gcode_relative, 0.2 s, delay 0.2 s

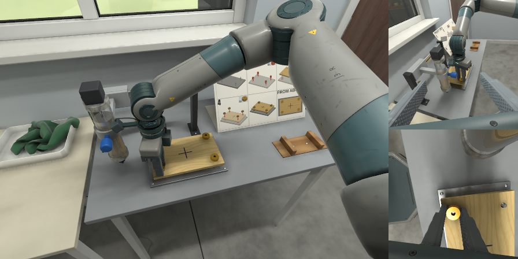R 507 0 57, 0 0 -100, 96 -26 0, 27. L 402 311 391, 37 -82 -44, -91 -41 0, 110. Base. Head -14 44. Camera 134 -18 574, 70 -17 -70, -24 -97 0

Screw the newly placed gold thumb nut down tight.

T1 G91 G1 X0.1 Y-0.1 Z0.0 A0.3 B0.4 C0.2 S42.4
